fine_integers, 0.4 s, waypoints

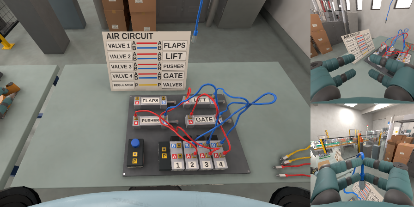R 518 -172 1619, 60 80 -6, 80 -60 1, 0, tips 19 -7 109, 19 8 109, -19 10 107, -19 -10 108. L 374 401 1164, 67 -71 -21, -73 -68 1, 26, tips 19 21 109, 19 -21 109, -19 -21 109, -19 21 109. Base. Head 0 57. Camera 123 1 1478, 54 0 -84, 0 -100 0
51757,-17153,161871,-17207,-8660,-16304,0,1858,-665,10873,1857,821,10887,-1857,1020,10737,-1857,-1030,10764,37426,40097,116420,19428,-8354,15658,2639,1858,2111,10919,1857,-2148,10923,-1857,-2119,10875,-1857,2124,10896,0,0,0,0,9966

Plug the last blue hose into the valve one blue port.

51739,-17166,161887,-17201,-8656,-16308,0,1857,246,10106,1857,-561,9790,-1857,-158,9866,-1857,187,9858,37410,40089,116428,19436,-8363,15654,2665,1858,2168,10916,1857,-2241,10887,-1857,-2103,10866,-1857,2157,10898,-652,1681,-1,-22,9956
